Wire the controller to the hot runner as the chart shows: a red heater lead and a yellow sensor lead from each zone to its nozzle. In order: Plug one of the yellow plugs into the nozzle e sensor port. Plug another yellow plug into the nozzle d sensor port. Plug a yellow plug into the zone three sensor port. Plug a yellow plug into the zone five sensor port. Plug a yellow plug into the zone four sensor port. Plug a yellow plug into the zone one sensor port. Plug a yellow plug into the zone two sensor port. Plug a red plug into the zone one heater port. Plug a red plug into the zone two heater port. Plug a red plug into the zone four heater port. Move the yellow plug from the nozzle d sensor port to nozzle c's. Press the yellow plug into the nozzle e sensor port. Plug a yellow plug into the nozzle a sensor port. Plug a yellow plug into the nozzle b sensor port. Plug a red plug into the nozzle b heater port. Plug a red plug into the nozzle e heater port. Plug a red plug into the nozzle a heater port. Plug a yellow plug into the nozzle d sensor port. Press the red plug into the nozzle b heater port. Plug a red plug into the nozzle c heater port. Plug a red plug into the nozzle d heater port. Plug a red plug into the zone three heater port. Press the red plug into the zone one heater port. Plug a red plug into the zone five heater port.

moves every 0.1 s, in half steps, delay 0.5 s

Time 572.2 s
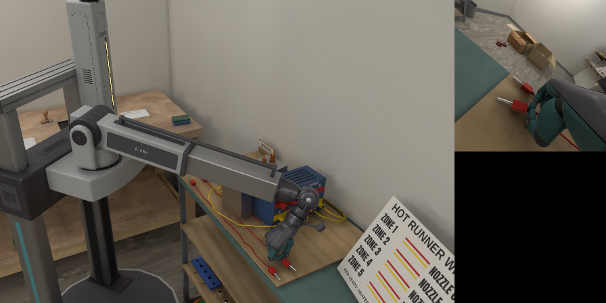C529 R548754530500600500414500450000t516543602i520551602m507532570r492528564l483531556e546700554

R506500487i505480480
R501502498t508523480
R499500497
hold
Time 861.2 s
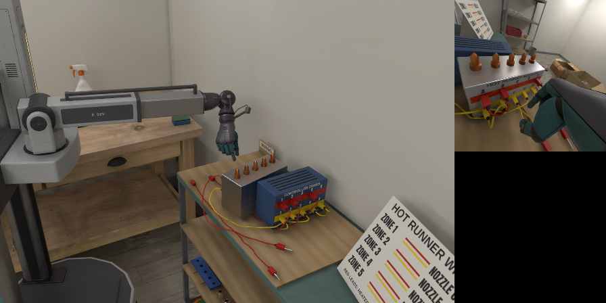C529 R514722647530595491471500404011t515527622i515569623m506537587r492531578l482533570e480675672

R504500491 B499499504
R503500492 B499499502
hold
hold
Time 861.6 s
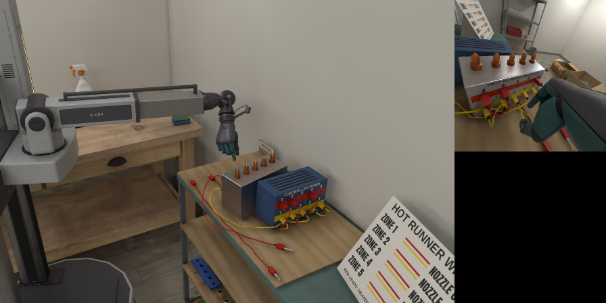C529 R514722648530595491471500404011t515527622i515569623m506537587r492531578l482533570e480675672

hold
R497500501500492500500
R491502503500482500500
R486502507500474500500
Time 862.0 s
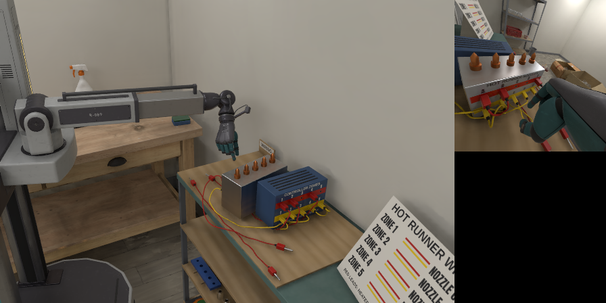C529 R514722647530595491471500404011t515527622i515569623m506537587r492531578l482533570e480675672

R484504509500468500500
R483504508500464500500
R484504506500464500500
R484504506500466500500
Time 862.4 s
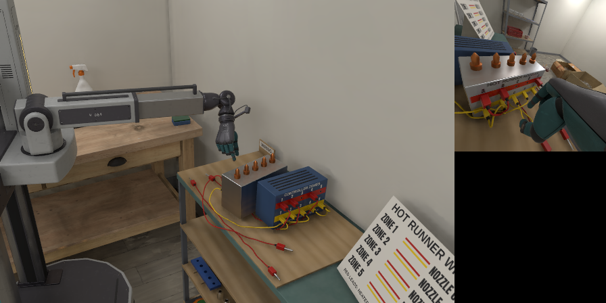C529 R513722647530595492473500404011t515527622i515569623m506537587r492531578l482533570e479675672

R486504507500464500500
R485506504500464500500
R486506503501466498500
R486506503501466498500
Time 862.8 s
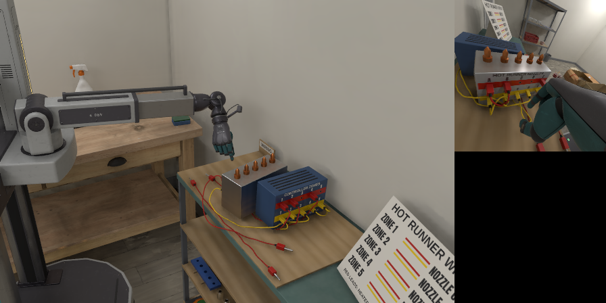C529 R510723649531595498492500400011t515527622i515569623m506537587r492531578l482533570e469675670

R486506503500464500500
R487506501500466500500
R489508502500466500500
R490510500500464500500
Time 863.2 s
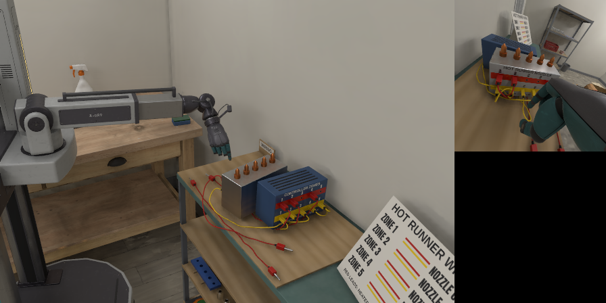C529 R506724652530595507523500403011t515527622i515569623m506537587r492531578l482533570e458676667

R490508500502464501500
R489508498503464499500
R491508499501466498500
R491510499500466500500
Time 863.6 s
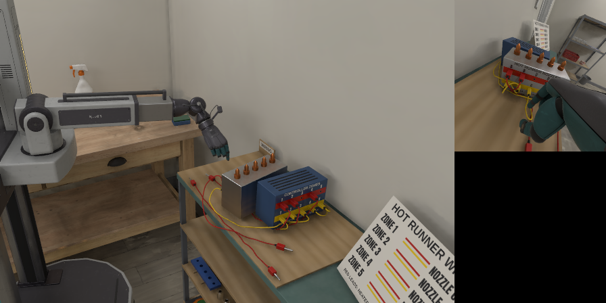C529 R503725653527595514548500412011t515527622i515569623m506537587r492531578l482533570e449677661

R491512499502464501500
R491512499502464501500
R489512498500466500500
R491512499500466500500
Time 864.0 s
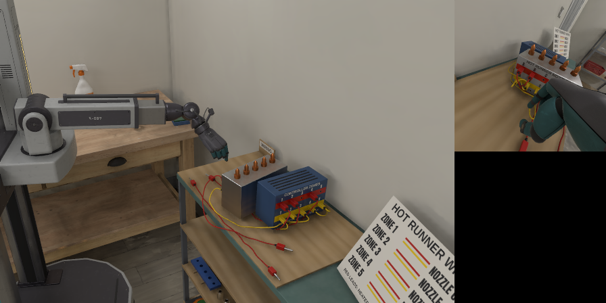C529 R500727654522595521570500428011t515527622i515569623m506537587r492531578l482533570e443679654

R492512497502464501500
R493514496502464501500
R493514496500464500500
R495514497500466500500
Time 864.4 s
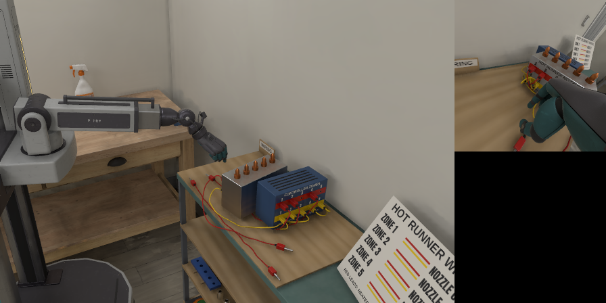C529 R498730654515595527586500450011t515527622i515569623m506537587r492531578l482533570e440681647

R495514497500466500500
R497514498502464501500
R498514496503464499500
R498514496501464498500
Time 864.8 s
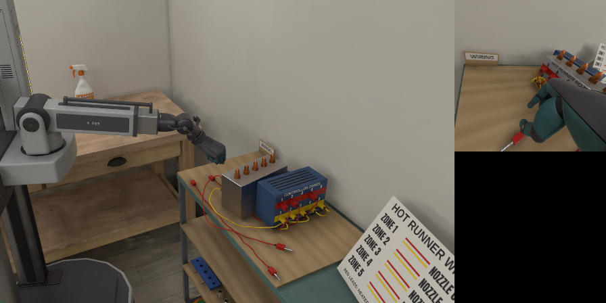C529 R496733654508595530597500474011t515527622i515569623m506537587r492531578l482533570e440683639

R498516496500464500500
R498518496499466502500
R499518497500466500500
R498518499502464501500
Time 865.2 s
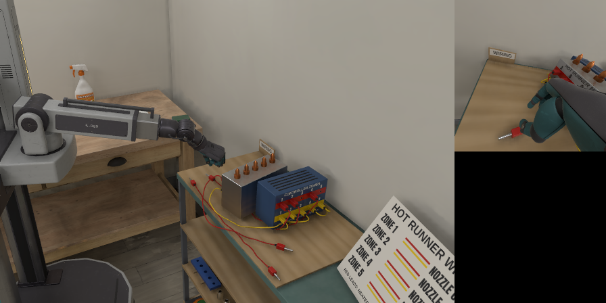C529 R494736653500595531600500501011t515527622i515569623m506537587r492531578l482533570e442686633

R499520497502464501500
R499520497500466500500
R498520499500466500500
R499518497499474502500
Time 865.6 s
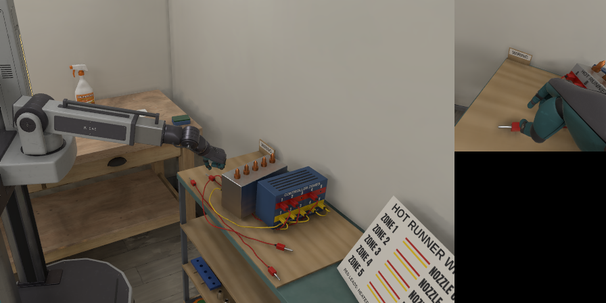C529 R493739653492595529596500528011t515527622i515569623m506537587r492531578l482533570e447689627

R499512497501482503500
R499506497502490501500
R501502498
hold
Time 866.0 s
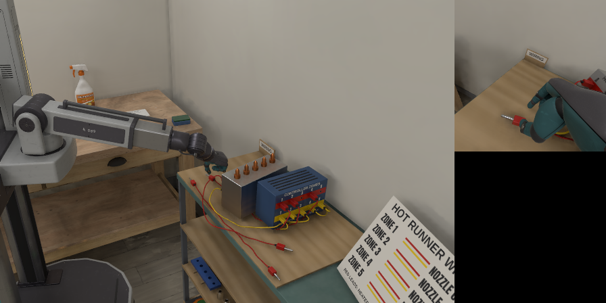C529 R492743652484595526585499553011t515527622i515569623m506537587r492531578l482533570e454692622

hold
R500506500
R497514501
R497518501
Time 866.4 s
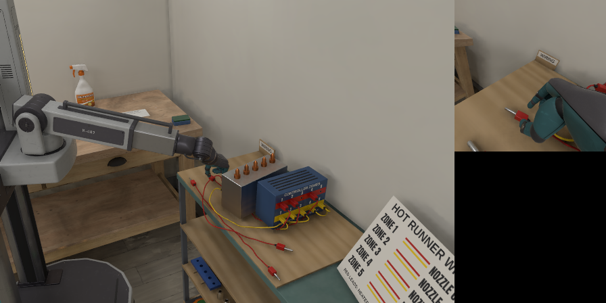C529 R491746652480595524576500565011t515527622i515569623m506537587r492531578l482533570e458695620

R500518500
R500518500499502502500
R500516500
R501510498
hold
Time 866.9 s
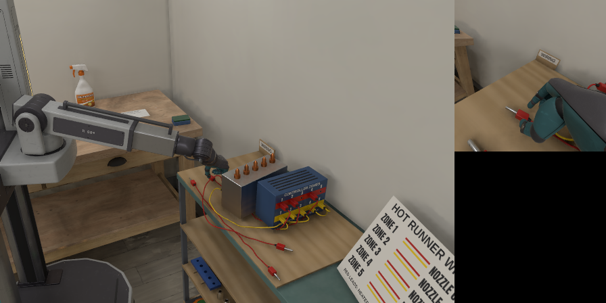C529 R491747652480595524576500565011t515527622i515569623m506537587r492531578l482533570e458696621

hold
hold
hold
Rt499502500
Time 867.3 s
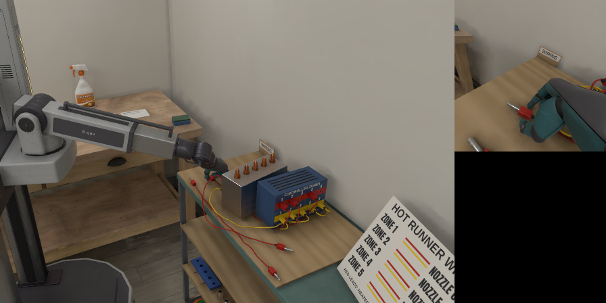C529 R491752652480595524577500564011t515527622i515569623m506537587r492531578l482533570e458699621

Rt499504500i500499500
hold
Rt500504500i500498500
Rt500504500
Ri500498500
Rt500504500i500498500
Ri500498500
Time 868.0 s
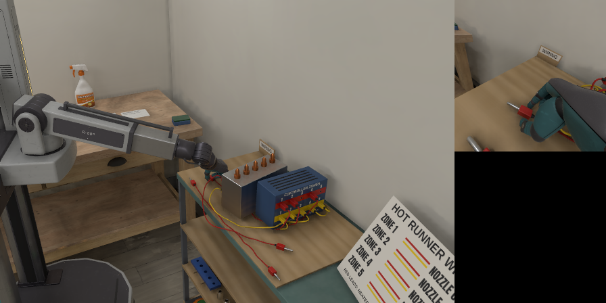C529 R491752652480595524577501564008t515529622i515568623m506537587r492531578l482533570e458700621

Rt500504500i501497499
Ri501496499
Rt499504500i500498500
Rt501513495i501489498m500499498r500500498l501500499
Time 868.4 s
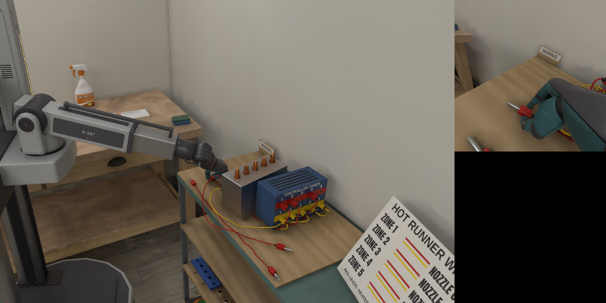C529 R491752652480595524577501564004t515533622i515566623m506537587r492531578l482533570e458700621

Rt504528485i505473491m500498496r500499496l501499497
Rt507539473i509459479m500498496l501499496
Rt505532480i507465484m500498496r500499496l502499496
Rt503523488i505473490m500498496r500499496l502500496
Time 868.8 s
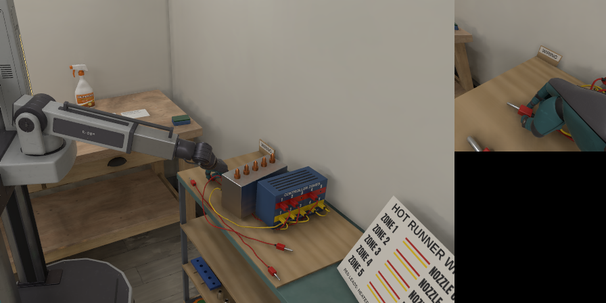C529 R491752652480595524577501564000t516535622i516564622m506537587r492531578l482533570e458699621

Rt501515493i503482494m501498496r500499496l501500496
Ri503482495m501499496r500499496l501499496
Rm500499496r500499496l500499496
Rt502516493m500499496r500499496l500500496
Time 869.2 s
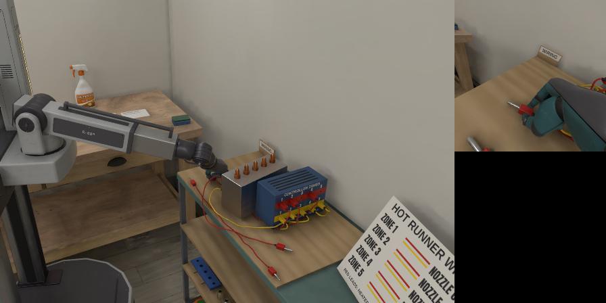C529 R491752652480595524577501564000t516539621i516563622m506535583r492531575l482532567e458700621

Rm500499496r500499496l500500497
Rm500499496r500499496l500500498
hold
Rm500500497r500500497
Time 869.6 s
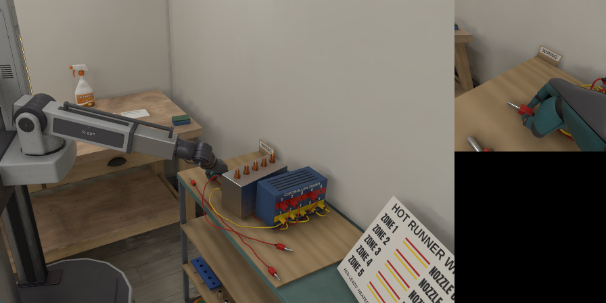C529 R491752652480595524577501564000t516538621i516563622m507533579r492530571l483531562e458700621

hold
hold
Rm500500498r500501498l501500500
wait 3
Rt502515494
hold
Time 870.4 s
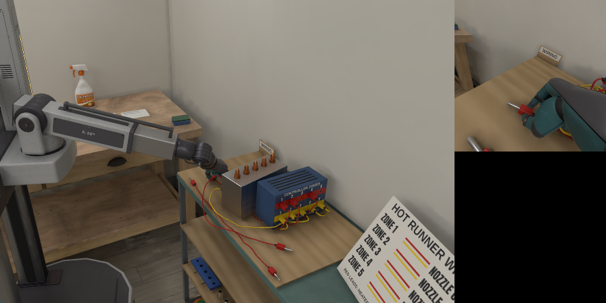C529 R491752652480595524577500564000t515538621i516563622m507532571r492529564l483531557e458700621

hold
R500496493498508499500
R499492487499516497500
R498488482501524498500
R499486477500530500500
R502484479498532499500
R505486486498534499500t503519492i503480494
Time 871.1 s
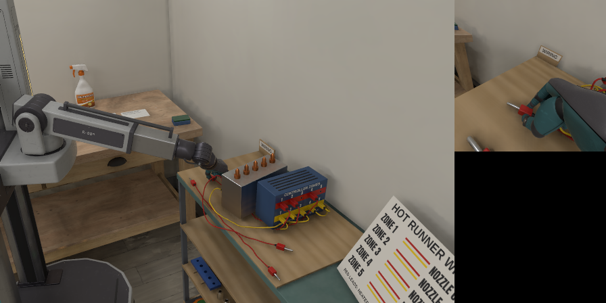C529 R491752652480595524577500564000t515537621i516562622m507532570r493529564l483531557e458700621

R506488492500534500500t503517492i503482494
R506488492500532500500t503521491i503478493
R506490492500532500500t503525488i504474490
R504490493500534500500t502517492i503482494m500500499r499500498
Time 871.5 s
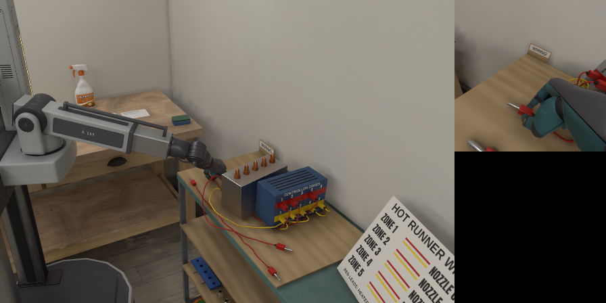C529 R490750649484595526585500553000t516537621i516562622m507532570r493529564l483531557e452697620

R504490493498534499500t502516493i503483495
R504490493498534499500t502520491i503478493
R504490493500532500500t503524488i505474490
R504490493500532500500t503528485i505469487
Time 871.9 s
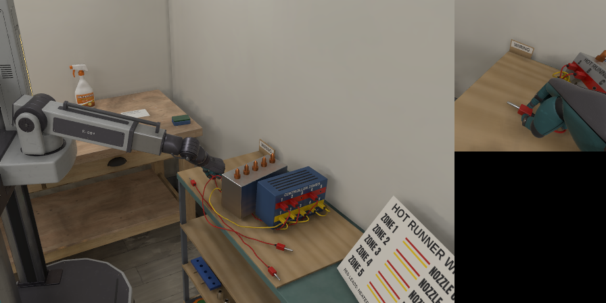C529 R492746646492595529596500527000t516537621i516562622m507532570r493529564l483531557e446694622

R506492494500534500500t503527486i505471488
R507492493498534499500t504528485i506470488
R506492492499532502500t504532481i506466484
R504490493499532502500t505535478i507462481
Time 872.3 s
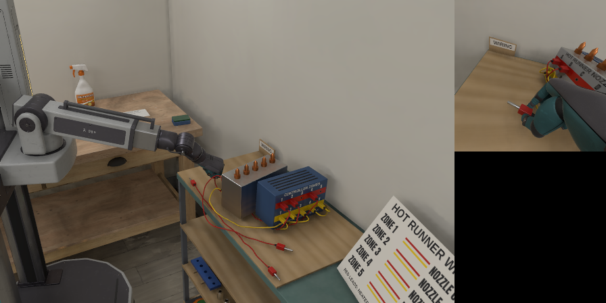C529 R493744645500595530600500501000t516538621i516563622m507532570r492529564l483531557e441692626

R507490493500534500500t505534480i508463482
R507492493500534500500t505534479i508462481
R507492493500534500500t506536477i509460479
R506492494500534500500t505533480i507463482
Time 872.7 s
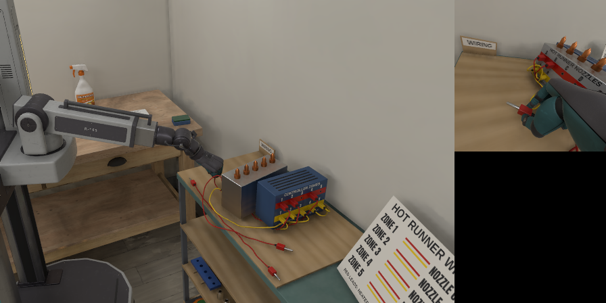C529 R494742644507595530598500479000t516537621i517562622m507532570r492529564l483531556e438691631

R508492496500534500500t504527485i506470487
R509492494497534501500t505531482i507466484
R509492494497532501500t505534479i508462481
R508492496500530500500t505536477i508460479
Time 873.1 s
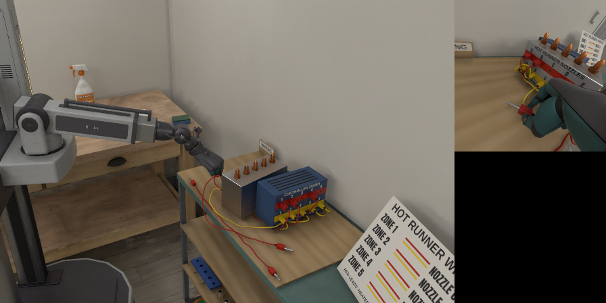C529 R495740642514595527588500452000t516538621i516562622m507532570r492529564l483531556e438689636

R505496496500520500500t505533480i508463482
Rt504526486i506471488l500500499
Rt502518492i503479493m500500499r500500497l500500498
Rt502515494i503483495r500500498l500500499
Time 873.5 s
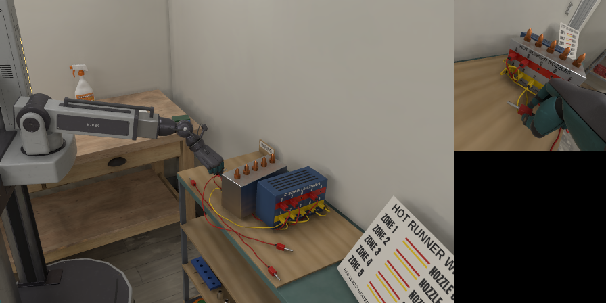C529 R497738640521595522573500432000t516538621i516562622m507532570r492529564l483531556e440687642

Rl501500501
hold
hold
R502502501
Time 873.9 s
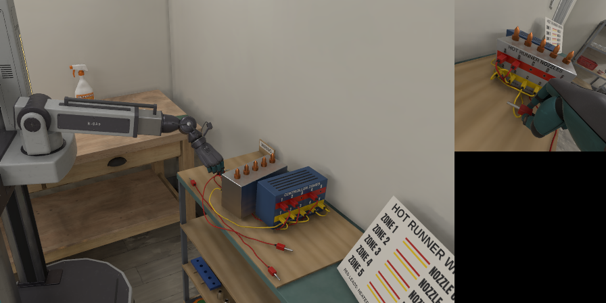C529 R498737640524595518562499421000t516538621i516562622m507532570r492529564l483531556e442687646

hold
R501502498
hold
R501500498
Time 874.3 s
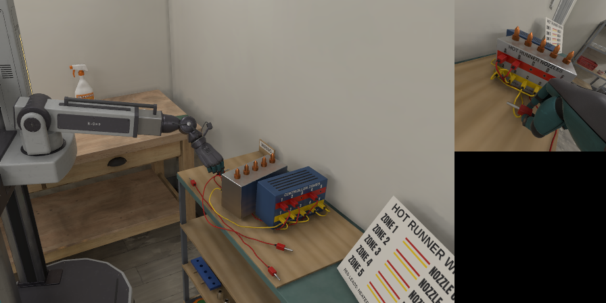C529 R498737640524595518562499421000t516537621i516562622m507532569r492528563l483531555e442687646

hold
R504498498502508501500
R507496497502520501500
R508494496500530500500m500500501r499500500
R509492497500534500500
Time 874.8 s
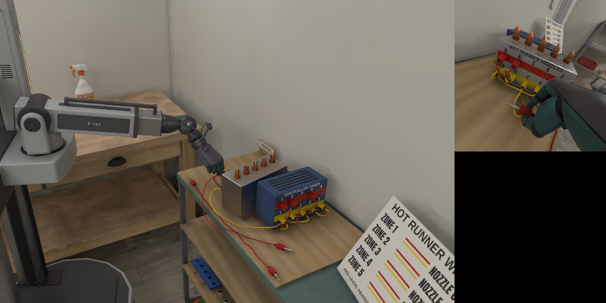C529 R498737640524595518562499422000t516537621i516562622m507532569r492528563l483531555e442687646

R511492498502534501500
R511492498502534501500
R511494498499534502500t503516493l501500501
R511494498499532502500
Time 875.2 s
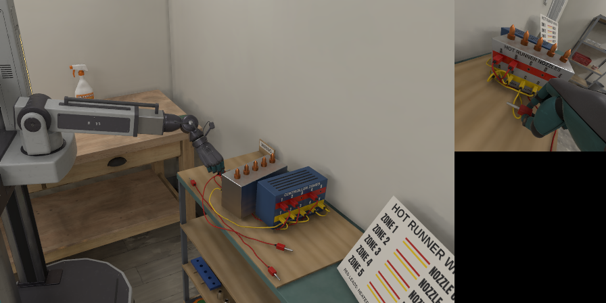C529 R498737639525595517556500417000t516537621i516562622m507532569r492528563l483531555e443686647

R511494498502532501500
R511494498502534501500
R511494498500534500500
R513492499500532500500
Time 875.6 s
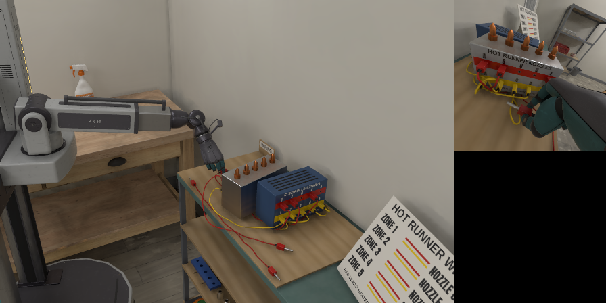C529 R500735639528595511533501406000t516537621i516562622m507532570r492528563l483531556e450685653

R513492499502532501500
R514494497502534501500
R514494497502534501500
R516494498502532501500
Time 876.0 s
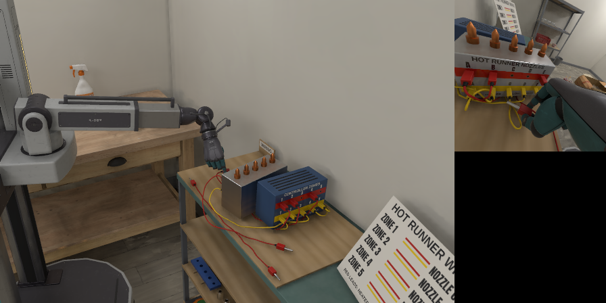C529 R503733638530595503505502400000t516537621i516562622m507532570r492528563l483530556e458684657

R516494498500532500500
R516494498500532500500
R516494498503534499500
R516494498503534499500
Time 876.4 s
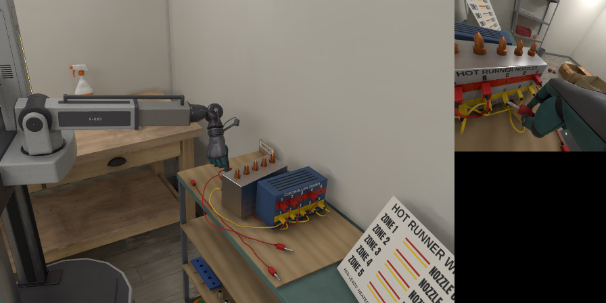C529 R505732638530595496480503402000t516537621i516562622m507532570r492528563l483530556e467682661

R516492498503532499500
R517494497503532499500
R517494497503532499500
R518496498503532499500
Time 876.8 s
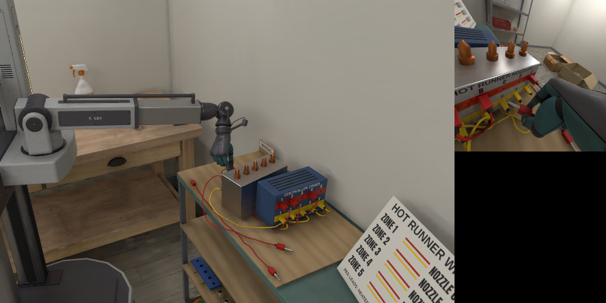C529 R508731637529595490459503409000t516537621i516562622m507532570r492528563l483530556e478681663

R517496497503528499500
R512498496500522500500
R508498496500514500500
hold
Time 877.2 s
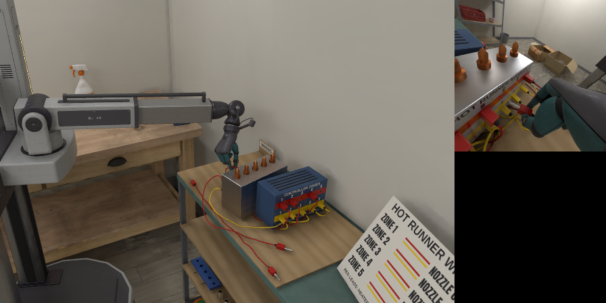C529 R512729637526595484435506425000t516537621i516562622m507532570r492528563l483530556e489680663

hold
hold
hold
hold
